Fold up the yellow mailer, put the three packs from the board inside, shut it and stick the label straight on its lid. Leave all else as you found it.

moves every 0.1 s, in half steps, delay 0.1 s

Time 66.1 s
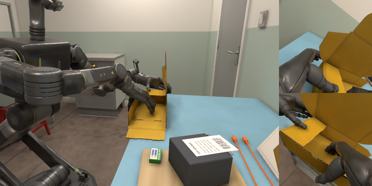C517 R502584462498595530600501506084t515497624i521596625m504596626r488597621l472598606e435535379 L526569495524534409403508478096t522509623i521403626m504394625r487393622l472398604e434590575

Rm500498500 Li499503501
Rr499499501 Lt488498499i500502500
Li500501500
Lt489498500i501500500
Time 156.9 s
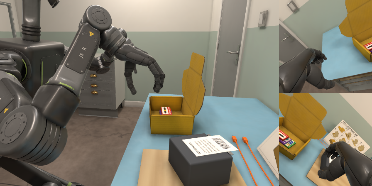C517 R505539388514599501599486505050t515514625i521579625m504579625r488580622l472582609e451549335 L505547514515598487401514493070t515496625i521411626m504411625r487410621l473410609e436550570

hold
hold
R505496496512508494500e490504490 L509492492488494493500
R514494495524514488500e475508476 L521486486475488486500i500501500m500501500r500502500l499500500
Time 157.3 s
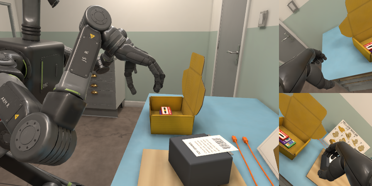C517 R505539388514599501599486505050t515514625i521579625m504579625r488580622l472582609e452553338 L505547514515598487401514493070t515496625i521411626m504411625r487410621l473410609e436550570

R520494493532518484500e467508468 L526484482470484483500t500499500
R520492493533518482500e464508468 L526482482469484482500t501488500i500506500m500504500
R520494493534518485500e468518479 L526484479469484482500t500498500i500501500m500501500l500499500
R519494494534518485500 L526484479469484482500t500493500i500504500m500504500r500502500l500501500
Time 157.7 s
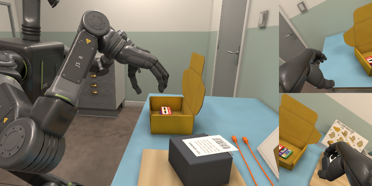C517 R509538388524596517597477491050t515514625i521579625m504579625r488580622l472582609e447554333 L511544510527592472404521480065t515492625i521413626m504413625r487411621l472411609e435553569

R518496496532518484500 L526486479469484482500t499503500i500500499m500501500l500501500
R518496496532518484500 L527488480469484482500
R521496496533518482500 L527488480468484483500t500503499i500499500
R521496496533518482500 L526488479468484483500t500500499i500501501m500501500r500502500l500501500
